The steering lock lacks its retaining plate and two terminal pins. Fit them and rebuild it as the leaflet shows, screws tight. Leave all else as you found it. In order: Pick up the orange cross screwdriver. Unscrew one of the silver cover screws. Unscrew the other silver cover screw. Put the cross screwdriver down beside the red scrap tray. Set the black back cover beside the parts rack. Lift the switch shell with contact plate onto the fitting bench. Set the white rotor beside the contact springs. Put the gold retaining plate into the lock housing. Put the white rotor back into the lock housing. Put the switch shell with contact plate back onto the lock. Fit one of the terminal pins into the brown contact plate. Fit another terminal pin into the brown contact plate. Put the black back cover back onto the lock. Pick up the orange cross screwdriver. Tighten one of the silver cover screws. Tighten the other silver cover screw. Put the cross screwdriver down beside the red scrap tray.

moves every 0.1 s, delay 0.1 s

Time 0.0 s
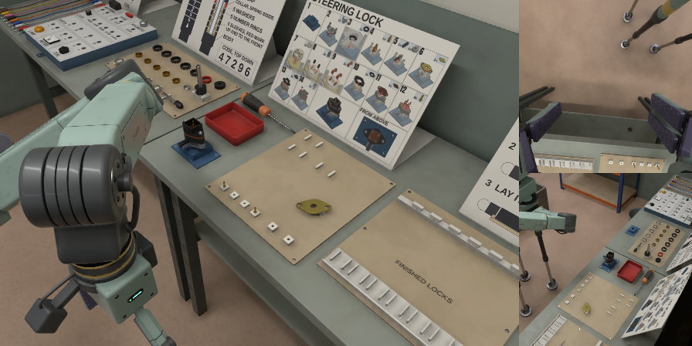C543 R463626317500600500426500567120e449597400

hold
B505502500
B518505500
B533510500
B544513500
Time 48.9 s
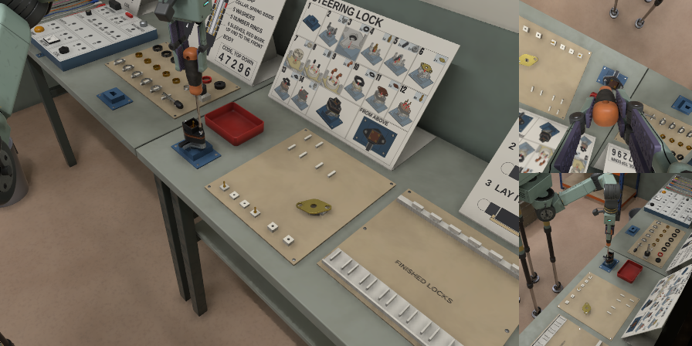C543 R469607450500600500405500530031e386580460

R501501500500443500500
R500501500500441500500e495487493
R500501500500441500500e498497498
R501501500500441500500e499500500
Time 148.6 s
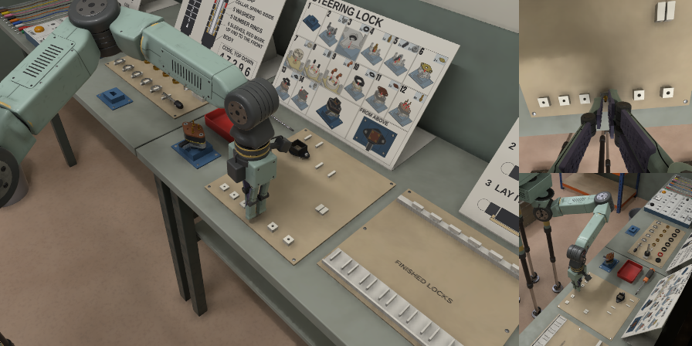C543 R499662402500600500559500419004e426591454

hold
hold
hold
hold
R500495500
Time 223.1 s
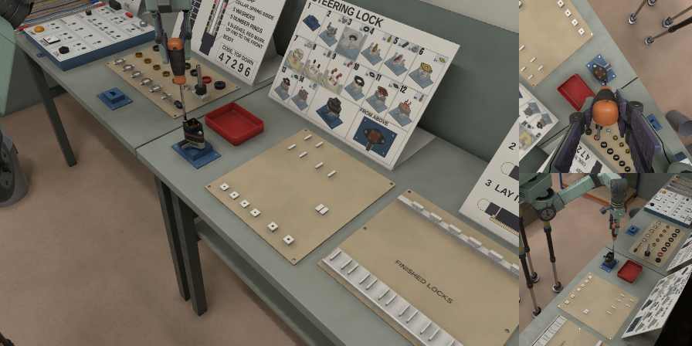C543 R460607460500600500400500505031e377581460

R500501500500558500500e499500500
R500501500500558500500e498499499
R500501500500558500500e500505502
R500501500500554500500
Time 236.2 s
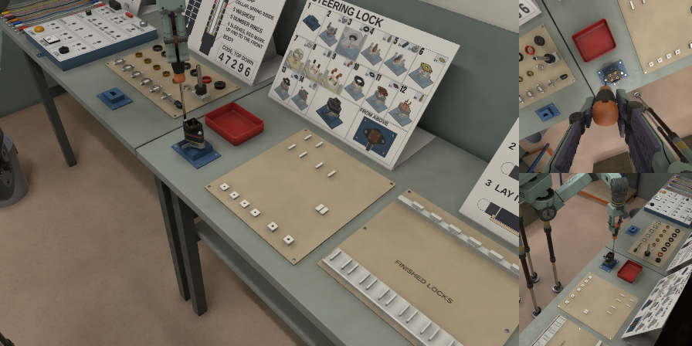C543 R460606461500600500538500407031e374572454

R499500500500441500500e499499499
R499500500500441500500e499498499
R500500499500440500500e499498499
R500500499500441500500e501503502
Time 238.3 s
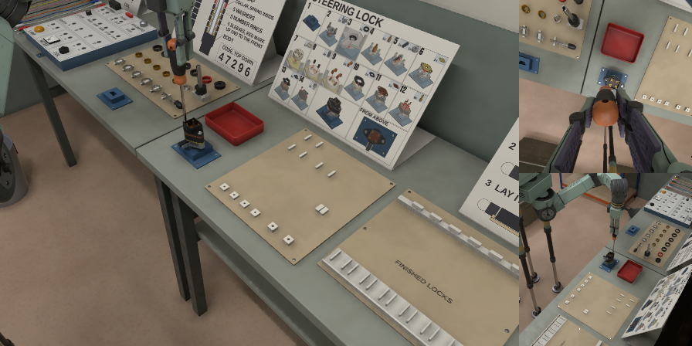C543 R460608461500600500579500438031e376580459

R500501500500559500500e500500500
R500501500500558500500e501502501
R500501500500559500500e500499500
R501501500500559500500e501501501
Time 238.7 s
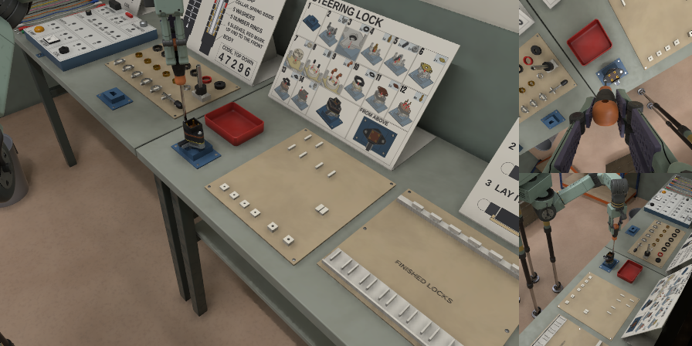C543 R460608461500600500504500400031e376581459

R500501500500559500500e500500500
R500501500500558500500e500501500
R500501500500558500500e500501500
R500501500501558500500e499498499
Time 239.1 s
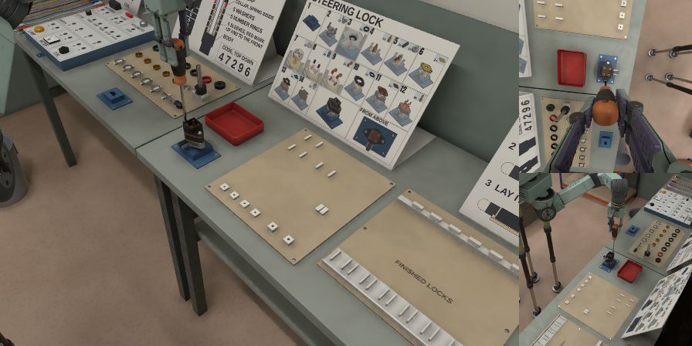C543 R460608461500600500425500434031e376581459

R500501500501559500500e500502501
R500501500501560500500e499500500
R500501500500559500500e500500500
R500501500500558500500e499500500
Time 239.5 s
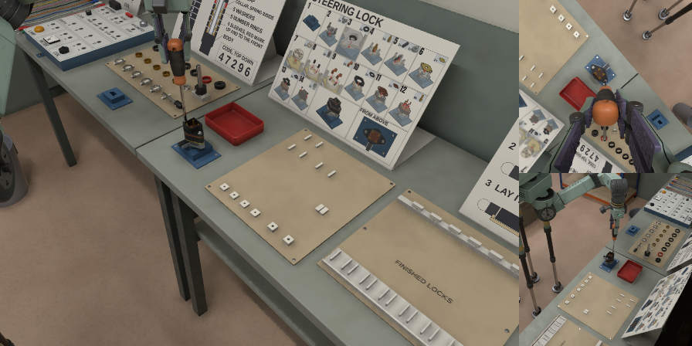C543 R460608461500600500401500515031e376581460

R500501500500559500500e499499499
R500501500500558500500e500502501
R500501500500555500500
R500498500500535500500
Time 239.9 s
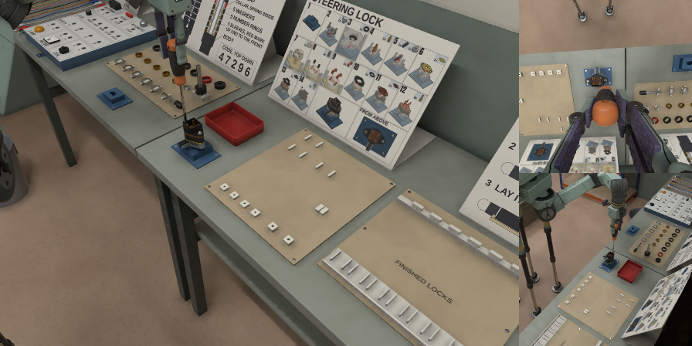C543 R460608461500600500447500585031e376582460

R500496500500509500500
R500495500500477500500
R500497500500454500500e492479489
R501499500500444500500
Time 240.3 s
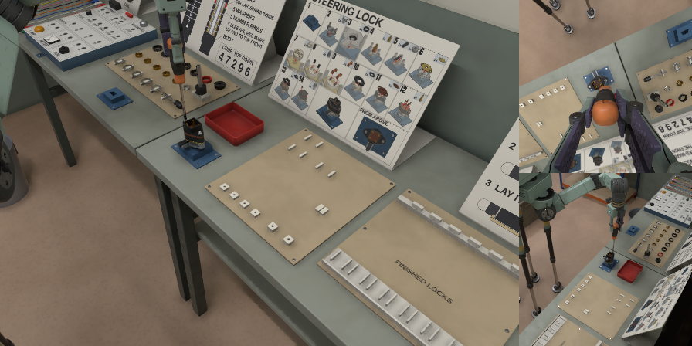C543 R460607461500600500461500592031e377582460

R501499500500442500500e494484491
R500499500500442500500
R500500500500441500500e496488493
R500500500501442500500e497493496
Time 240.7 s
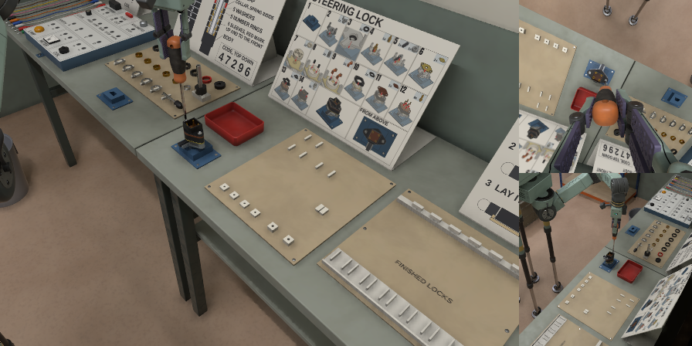C543 R460606461500600500405500531031e374574456

R500500500500442500500e499500500
R500500500500441500500e500500500
R500500500500441500500e500498499
R500500500500441500500e500500500
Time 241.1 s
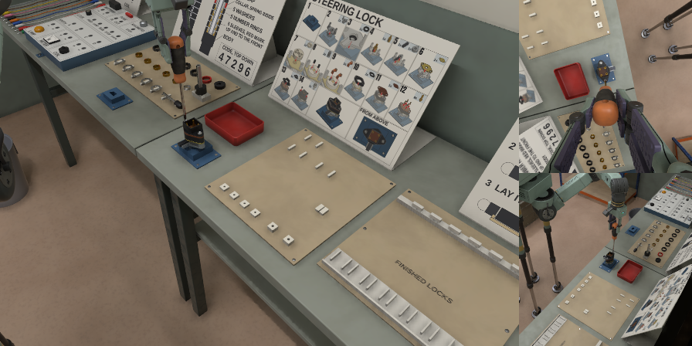C543 R460606461500600500415500448031e374572455

R500500500500441500500e500504502
R500500501500441500500e500499499
R500499501500440500500e500499499
R500499500500441500500e500500500
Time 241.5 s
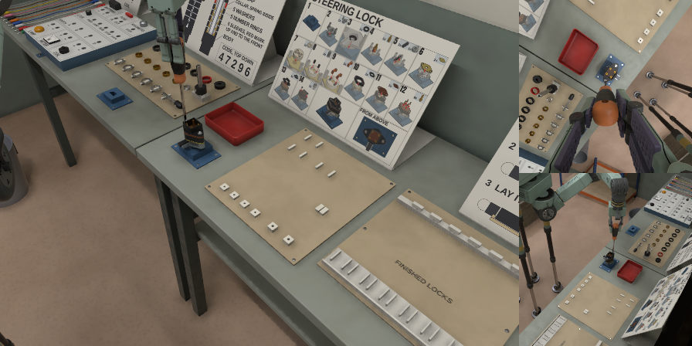C543 R460607461500600500485500401031e374572455

R500500500500441500500e499500500
R500500500500441500500e500501501
R499500500500442500500e499499499
R499500500500442500500e499497498
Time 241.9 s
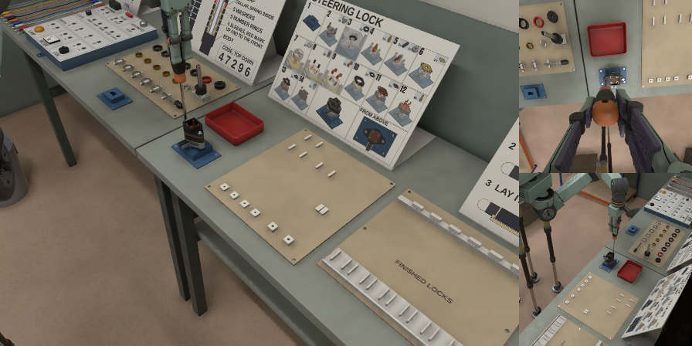C543 R460606461500600500567500426031e374572455

R500500500500441500500e499497498
R500499500500441500500e500501501
R500500500500445500500e500501501
R500500500500465500500
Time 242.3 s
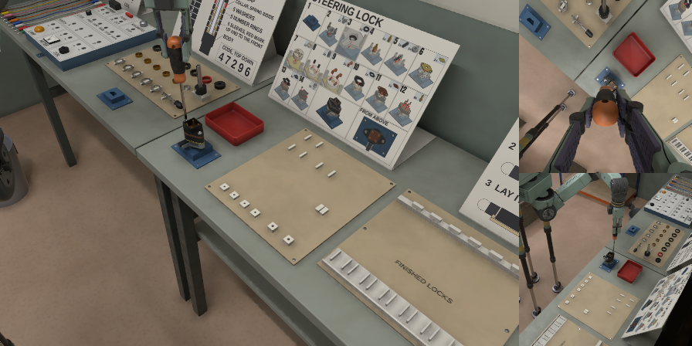C543 R460606461500600500600500503031e373572454

Re500501500
R500499499500498500500
hold
hold
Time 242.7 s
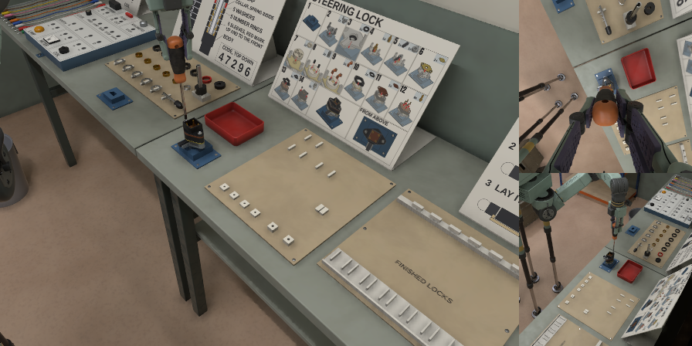C543 R460607461500600500594500534031e373572454

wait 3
R499500500
R499503500
R500505500500504500500
R501504501500524500500
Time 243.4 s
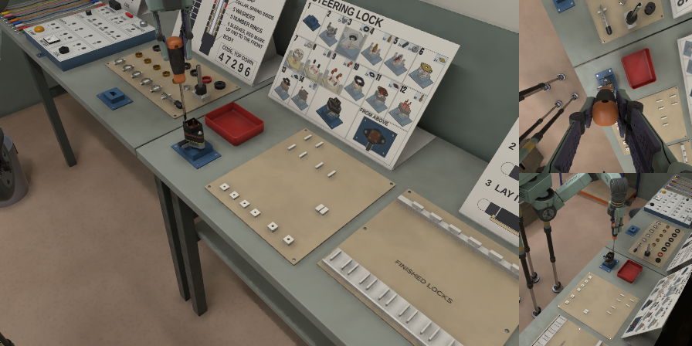C543 R459607461500600500594500533031e373572454

R501501500500546500500
R501501501500557500500
R500501501500558500500
R500501500500559500500e503512506
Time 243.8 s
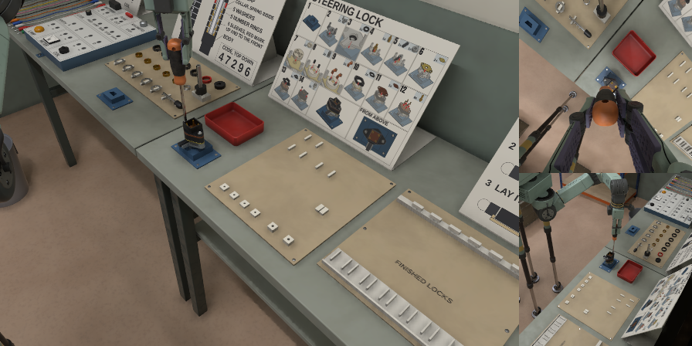C543 R460608461500600500598500478031e375578458

R500501500500559500500e499502501
R500501500500559500500e500502501
R500501500500559500500e499499499
R501501500500559500500e501501500
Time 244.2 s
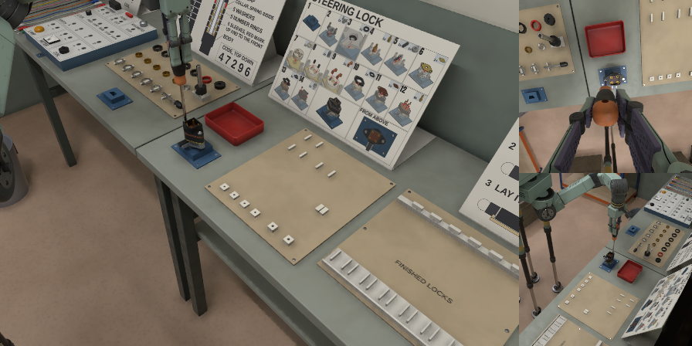C543 R460608461500600500545500411031e376582460

R501501500500560500500e500500500
R500501500500559500500e499495498
R500501500500558500500e499500500
R500501500500558500500e500500500
